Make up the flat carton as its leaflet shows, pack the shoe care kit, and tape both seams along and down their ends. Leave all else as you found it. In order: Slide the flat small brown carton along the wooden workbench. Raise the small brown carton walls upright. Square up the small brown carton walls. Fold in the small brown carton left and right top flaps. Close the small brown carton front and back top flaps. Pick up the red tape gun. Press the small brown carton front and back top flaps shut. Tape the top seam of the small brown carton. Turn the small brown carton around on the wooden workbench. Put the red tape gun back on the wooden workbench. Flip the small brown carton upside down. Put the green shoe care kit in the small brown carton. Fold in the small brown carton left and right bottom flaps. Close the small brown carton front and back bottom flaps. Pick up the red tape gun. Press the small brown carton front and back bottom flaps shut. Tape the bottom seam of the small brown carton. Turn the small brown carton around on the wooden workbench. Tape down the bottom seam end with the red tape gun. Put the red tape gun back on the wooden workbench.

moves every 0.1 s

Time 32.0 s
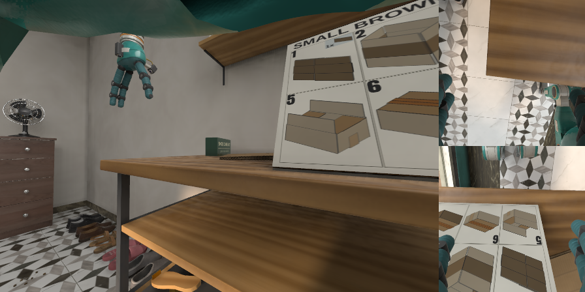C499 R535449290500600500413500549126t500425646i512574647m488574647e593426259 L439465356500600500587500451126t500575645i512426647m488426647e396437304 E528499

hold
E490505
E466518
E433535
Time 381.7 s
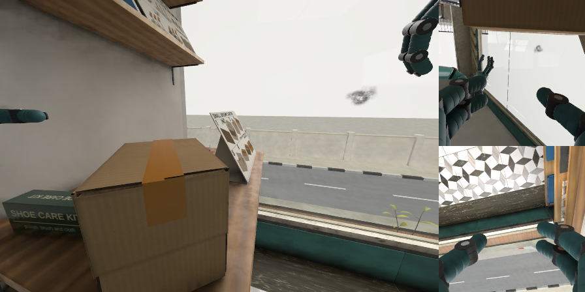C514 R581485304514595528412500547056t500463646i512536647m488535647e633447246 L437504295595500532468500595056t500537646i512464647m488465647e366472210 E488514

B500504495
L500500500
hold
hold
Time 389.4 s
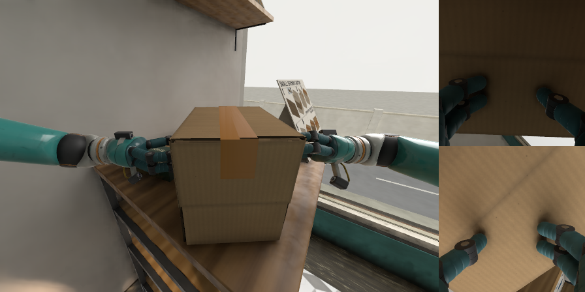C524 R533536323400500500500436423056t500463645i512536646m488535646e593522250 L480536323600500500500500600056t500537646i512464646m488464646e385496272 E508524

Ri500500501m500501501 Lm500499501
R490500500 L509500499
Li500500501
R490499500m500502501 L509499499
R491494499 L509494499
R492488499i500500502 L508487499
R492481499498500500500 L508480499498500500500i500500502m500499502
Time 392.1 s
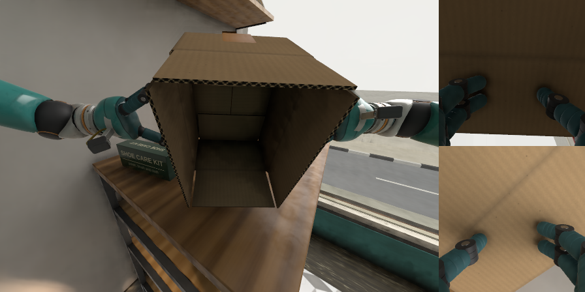C524 R534518321400500501500406533057t500463646i512536646m488537647e604515246 L481519321600500500500593536056t500537646i512463646m488464647e382476275 E508524

R492501497482499500500m500501500e495504499 L509499497482501500500
R492501498482499499500m500500501 L508499497481501500500
R492501498482499499500 L508500497481501500500
R492500498482499499500m500499500 L509499497482500500500
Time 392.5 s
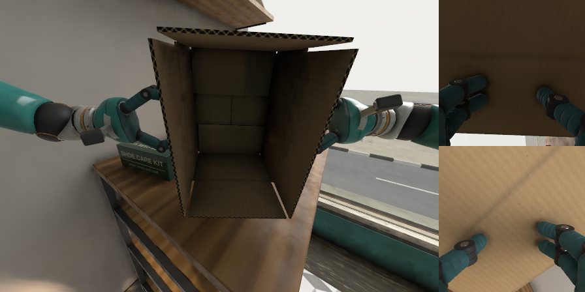C524 R534519320400499501501416554057t500463645i512536647m488538647e603516246 L481520320600499500501599512056t500537646i512464646m488464647e383475275 E508524

R493500497483499499500t500500501m500499500e499501500 L509499497482501501500
R492500497483499499500m500498500 L509499498482501500500i500502501
R492500498482499499500e497502500 L509499498482501500500
R492500498482499499500 L509499498482501500500
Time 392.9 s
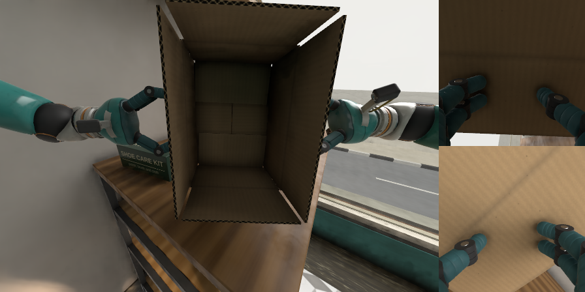C524 R534520320400500501501436577057t500463646i512536647m488537647e604517245 L482520320600500500500598483056t500537646i512464647m488464647e384474276 E508524

R492500497482499499500m500498500 L509499498482501500500t500499499
R492501496482499499500 L509500497482501500500
R492501496483498500500e497504500 L509500497482501500500i500503500
R492503497482498500500i500502501m500497500 L509503498482501501500
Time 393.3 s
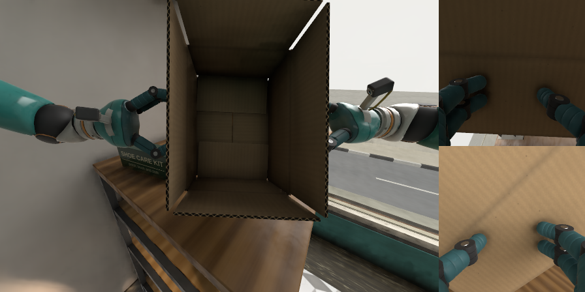C524 R535520319400500502502458591057t500463646i512535647m488537647e604517244 L482520319600499500501591458056t500537645i512464647m488464647e385473277 E508524

R491507498482498499500 L509506498482501501500e508498508
R492509498483498499500 L509509498482501500500
R493512497482498500500 L509512497482501500500t500498501
R492513497482498500500t500501500e492505501 L509512497482501501500
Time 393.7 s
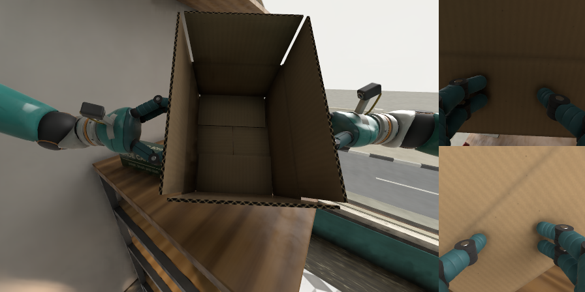C524 R535524319400500502502484599057t500462646i512535646m488537646e604517244 L482524319600499501501576435056t500537645i512464646m488464647e386473279 E508524

R492513497482498500500 L508512497482501501500m500497500
R492512497482499500500i500503501m500496501e492506501 L508511497482501500500
R492512497482499500500 L508511498482501500500
R492511498483498500500t500501500m500496500 L508510498482501500500
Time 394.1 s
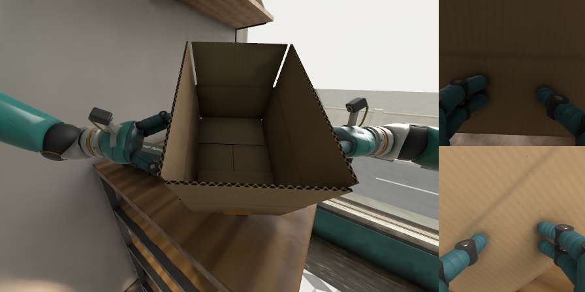C524 R535530318400500502502510599056t500463646i512536647m488537647e602520244 L483530318600500500500556417056t500537645i512464646m488464646e389476280 E508524

R492511497482498500500m500495500 L508511498482501499500m500497501
R492511497482499500500 L508512498482500499500
R492513497482499500500e491508500 L509513498482500500500
R492514497482498500500 L509514498482501500500
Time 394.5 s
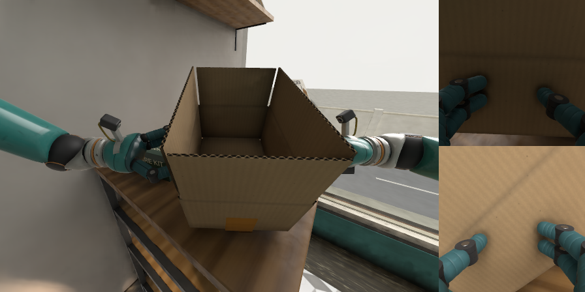C524 R535535318400501502502536593056t500463645i512536647m488537647e601521243 L483536318600500500500532405056t500537645i512464646m488464647e391479282 E508524

R492515497482498501500m500494500 L508514498482501499500t500498501
R491516497482498501500 L508515498482500499500e513509508
R491516497483498501500m500494499 L508516498483500500500
R492515497488499501500 L509514498488501500500
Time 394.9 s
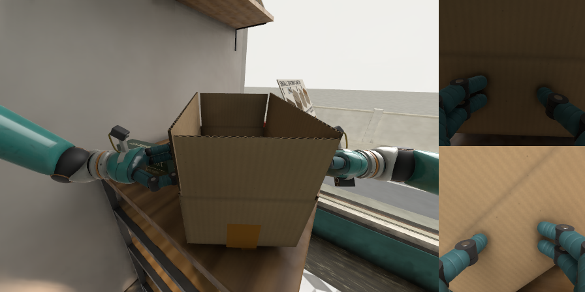C524 R535543317400500501501559581056t500464645i512537647m488537647e599522244 L483543317600501500500507400056t500537646i512464647m488464647e395482284 E508524

R492513498493499500500m500494499 L509513498493500499500t500498500
R491512498t500499500m500499500 L509511498496500499500
R491510499t500498500i500500501m500503500 L508509499
R491507499t500498501m500504501 L509506500t500499500
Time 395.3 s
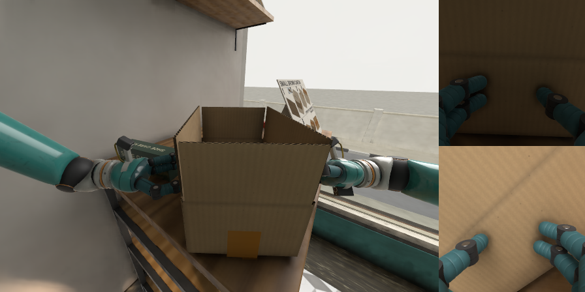C524 R536548317400501502502564577053t500465645i512538647m488532646e596524245 L483548317600501500500500400056t500536646i512464647m488463647e397486284 E508524

R491504499t500497501i500499500 L509504499
R491502499
Rm500502500 Lt500499500
Ri500499500
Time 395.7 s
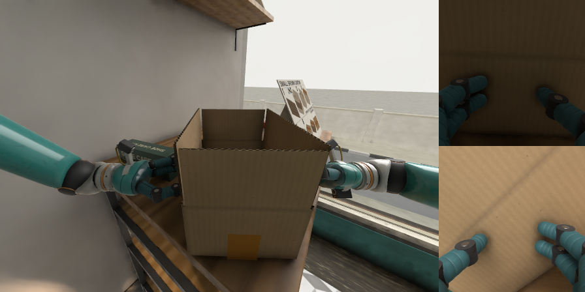C524 R536549317400500501501564577055t500464645i512537646m488534646e595524246 L483549317600500500500500400056t500537646i512465647m488464647e398487284 E508524

Rm500503500 Li500501501
R492501499t500503501i500496501m500497501 L508500500t500503500i500497501m500494500
R495500499t500511501i500488501m500489501 L504500499t500513500i500486501m500484500
R500500499t500512500 L500500499t500523499i500476500m500475499
